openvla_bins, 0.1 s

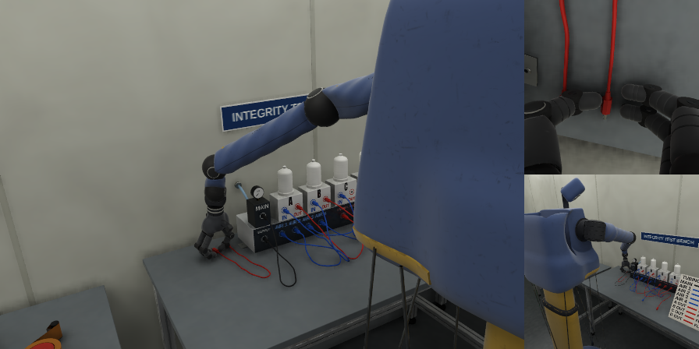R -176 299 1618, -4 91 41, -72 26 -64, 24, tips 0 -24 159, 15 22 159, -15 23 160. Base. Camera 799, -6 -94 -32

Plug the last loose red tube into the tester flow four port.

128 127 128 128 128 128 40 128 128 128 128 128 128 128 128 128 128 128 128
